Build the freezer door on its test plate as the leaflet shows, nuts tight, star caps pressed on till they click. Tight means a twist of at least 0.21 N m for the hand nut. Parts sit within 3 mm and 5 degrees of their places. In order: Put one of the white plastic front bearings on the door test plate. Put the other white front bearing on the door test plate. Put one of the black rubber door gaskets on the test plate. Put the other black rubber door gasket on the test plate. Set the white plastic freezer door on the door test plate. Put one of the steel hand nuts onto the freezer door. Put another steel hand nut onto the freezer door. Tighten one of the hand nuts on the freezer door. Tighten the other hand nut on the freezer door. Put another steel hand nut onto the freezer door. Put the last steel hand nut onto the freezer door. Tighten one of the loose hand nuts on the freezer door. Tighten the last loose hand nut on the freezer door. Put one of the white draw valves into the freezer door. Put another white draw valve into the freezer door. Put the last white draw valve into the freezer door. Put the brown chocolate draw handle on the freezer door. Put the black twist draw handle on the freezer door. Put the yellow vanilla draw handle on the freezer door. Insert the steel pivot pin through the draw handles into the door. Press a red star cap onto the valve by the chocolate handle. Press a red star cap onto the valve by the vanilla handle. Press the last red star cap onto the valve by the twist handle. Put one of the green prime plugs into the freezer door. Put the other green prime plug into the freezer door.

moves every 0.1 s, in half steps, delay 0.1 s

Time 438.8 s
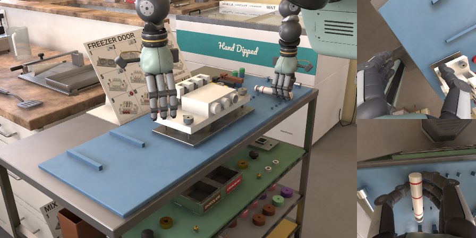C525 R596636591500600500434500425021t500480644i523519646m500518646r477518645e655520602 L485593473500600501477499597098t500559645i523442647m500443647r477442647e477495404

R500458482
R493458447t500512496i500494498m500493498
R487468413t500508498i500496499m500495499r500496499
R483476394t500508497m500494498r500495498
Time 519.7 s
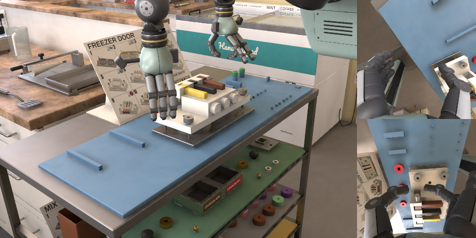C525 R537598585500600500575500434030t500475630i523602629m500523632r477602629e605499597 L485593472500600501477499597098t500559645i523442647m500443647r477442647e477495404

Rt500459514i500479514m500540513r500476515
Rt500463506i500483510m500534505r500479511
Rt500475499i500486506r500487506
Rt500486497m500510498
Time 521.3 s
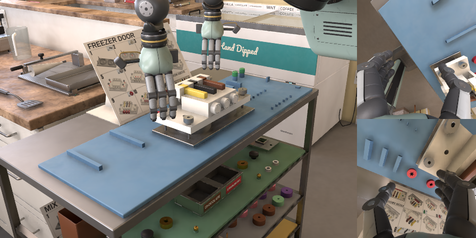C525 R527603592498600497476497403085t500444646i523549647m500547647r477549647e599505596 L484593472500600501477499597098t500559645i523442647m500443647r477442647e477495404

R478532517498582502500t500509500i500488500m500495500r500489500e472522488
R478552516498572502500t500509500i500495500m500495500r500495500e472536488
R487572511498552500500t500510500i500495500m500496500r500496500e472554489
R494574507500526500500t500510500
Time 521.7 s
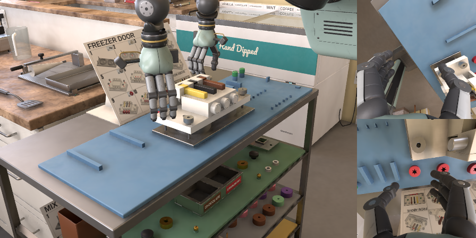C525 R521615596496600497424495435065t500454645i523538647m500538647r477538647e593515593 L484593472500600501477499597098t500559645i523442647m500443647r477442647e477495404

R500564502500510502500t500499500m500498500
R504548501t500503500i500496500m500497500r500496500
R506530499i500499500m500499500r500499500
R504518499t500505500
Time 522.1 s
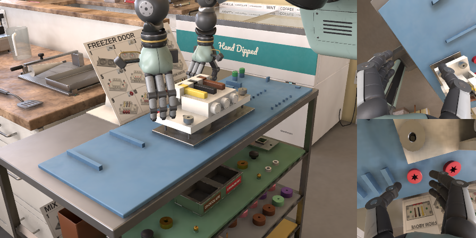C525 R521626597496600497421495438059t500458645i523535647m500535647r477535647e591521592 L484593472500600501477499597098t500559645i523442647m500443647r477442647e477495404

R502508498t500501500
Rt500504500i500499500m500498500r500498500
Rt500502500i500501500m500501500r500501500
R504498501r500501500
hold
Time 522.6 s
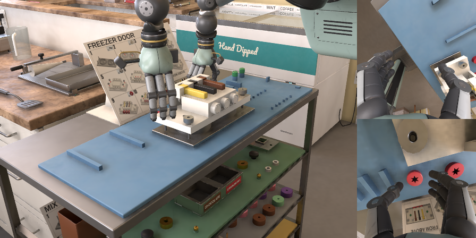C525 R521628596496600497422494438055t500462645i523535647m500534647r477535647e591523592 L484593472500600501477499597098t500559645i523442647m500443647r477442647e477495404

hold
R502516500
R502532502
R504534501500498500500
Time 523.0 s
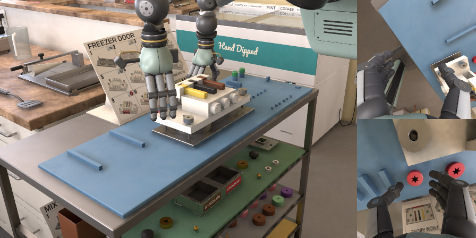C525 R521630597496600497422495438056t500462645i523535647m500535647r477535647e590525591 L485593472500600501477499597098t500559645i523442647m500443647r477442647e477495404

R502526500
R502520500
R504512501
R504504499
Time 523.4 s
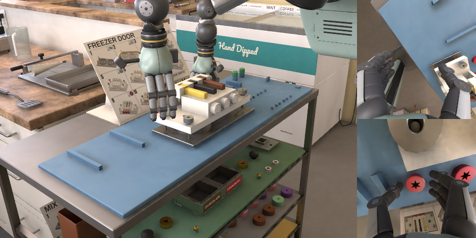C525 R521636597496600497422495438056t500462645i523535647m500535647r477535647e589528590 L484593472500600501477499597098t500559645i523442647m500443647r477442647e477495404

Rt500502500i500498500m500498500r500498500
R502502498500500500500t500505500i500495500m500495500r500495500
Rt500509500i500491500m500491500r500491500
R502502498t500511500i500495500m500495500r500495500
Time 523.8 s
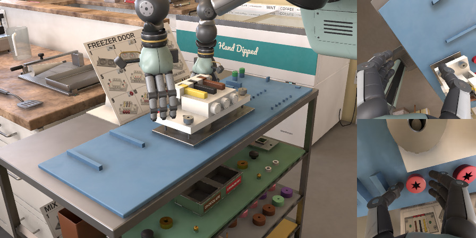C525 R521636597496600497422495438052t500463645i523533647m500533647r477533647e589528590 L485593472500600501477499597098t500559645i523442647m500443647r477442647e477495404

Ri500495500m500495500r500495500
Rt500506500i500495500m500495500r500495500
Rt500506500
Rt500504499i500499500m500499500r500499500
